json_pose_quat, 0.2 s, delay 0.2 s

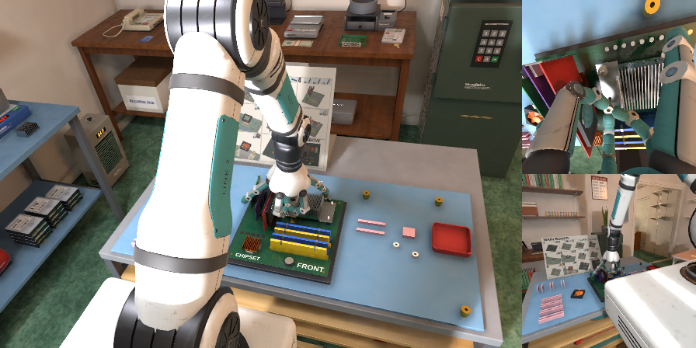R 556 13 65, 3 9 -100, -91 -41 -6, 11, tips 0 -13 133, 106 -34 135, 7 11 133, -8 12 132, -106 -34 135. Base. Camera -115 -197 792, 70 28 -65, 29 -95 -10
{"arm": {"position": [0.556, 0.013, 0.065], "rotation": [0.044, -0.839, 0.543, 0.011], "gripper": 0.011, "thumb": [0.000, -0.013, 0.133], "index": [0.106, -0.034, 0.135], "middle": [0.007, 0.011, 0.133], "ring": [-0.008, 0.012, 0.132], "little": [-0.106, -0.034, 0.135]}, "base": [0.000, 0.000, 0.000]}

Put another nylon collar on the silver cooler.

{"arm": {"position": [0.556, 0.013, 0.060], "gripper": 0.009, "thumb": [0.000, -0.012, 0.132], "index": [0.107, -0.035, 0.134], "middle": [0.006, 0.009, 0.132], "ring": [-0.008, 0.011, 0.132], "little": [-0.109, -0.036, 0.132]}}
